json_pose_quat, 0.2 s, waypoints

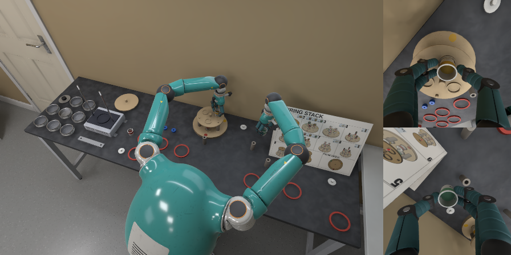R 625 -112 140, 0 0 -100, -90 44 0, 25, tips 0 -22 145, 12 21 147, -12 21 146. L 622 184 117, -2 3 -100, -50 -87 -1, 35, tips 0 27 146, 12 -25 146, -12 -25 146. Base. Camera -238 -301 1200, 49 39 -78, 58 -81 -5
{"right": {"position": [0.625, -0.112, 0.140], "rotation": [0.000, 0.530, -0.848, 0.000], "gripper": 0.025, "thumb": [0.000, -0.022, 0.145], "index": [0.012, 0.021, 0.147], "middle": [-0.012, 0.021, 0.146]}, "left": {"position": [0.622, 0.184, 0.117], "rotation": [0.011, -0.966, 0.259, 0.012], "gripper": 0.035, "thumb": [0.000, 0.027, 0.146], "index": [0.012, -0.025, 0.146], "middle": [-0.012, -0.025, 0.146]}, "base": [0.000, 0.000, 0.000]}

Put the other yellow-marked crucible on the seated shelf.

{"right": {"position": [0.625, -0.112, 0.142], "gripper": 0.010, "thumb": [0.000, -0.015, 0.143], "index": [0.012, 0.015, 0.145], "middle": [-0.012, 0.016, 0.145]}, "left": {"position": [0.622, 0.183, 0.119], "gripper": 0.039, "thumb": [0.000, 0.029, 0.146], "index": [0.012, -0.027, 0.146], "middle": [-0.012, -0.027, 0.146]}}
